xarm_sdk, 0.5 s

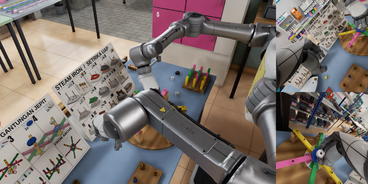R 498 208 123, 0 0 -100, -76 65 0, 34, tips 14 26 134, 25 76 136, 7 76 136, -11 43 71. L 483 533 244, 0 0 -100, -92 40 0, 32, tips 15 -27 134, 25 -75 135, 7 -75 135, -11 -44 71. Base. Camera 205 849 804, 38 -65 -66, -87 -48 -2
right.set_servo_cartesian([498.0, 208.0, 123.0, -180.0, -0.2, -130.3])
right.set_gripper_position(280)
right.move_thumb(14.5, 25.6, 134.1)
right.move_index(25.3, 76.2, 135.5)
right.move_middle(6.5, 75.6, 135.5)
right.move_ring(-10.7, 43.3, 71.2)
left.set_servo_cartesian([483.4, 533.0, 243.8, -179.9, 0.0, -113.6])
left.set_gripper_position(264)
left.move_thumb(14.6, -26.5, 134.2)
left.move_index(25.3, -74.8, 135.1)
left.move_middle(6.7, -75.2, 135.4)
left.move_ring(-10.8, -43.6, 71.4)
base.move(0.0, 0.0, 0.0)

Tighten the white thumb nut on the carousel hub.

right.set_servo_cartesian([498.3, 208.2, 123.0, -180.0, -0.3, -130.5])
right.set_gripper_position(198)
right.move_thumb(14.8, 26.7, 134.2)
right.move_index(25.4, 67.7, 135.4)
right.move_middle(6.6, 65.6, 135.4)
right.move_ring(-10.8, 42.7, 71.3)
left.set_servo_cartesian([483.5, 533.0, 243.8, -179.8, 0.1, -113.6])
left.set_gripper_position(263)
left.move_thumb(14.4, -25.8, 134.2)
left.move_index(25.3, -74.0, 135.1)
left.move_middle(6.7, -75.6, 135.4)
left.move_ring(-10.8, -43.6, 71.5)
